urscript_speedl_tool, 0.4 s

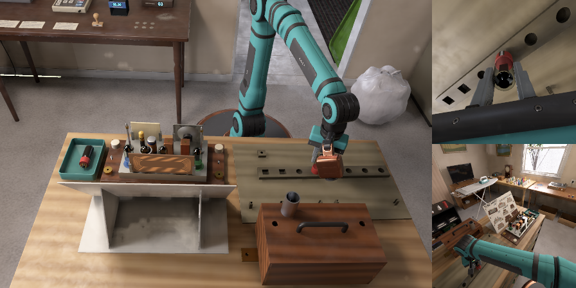R 392 877 786, 0 100 0, 93 0 -37, 29. Camera 954, 4 72 69, 100 -5 0

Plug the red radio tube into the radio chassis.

speedl(in_tool([0.000, 0.000, -0.103, 0.00, 0.00, 0.00]), a=5)
rq_move(199)
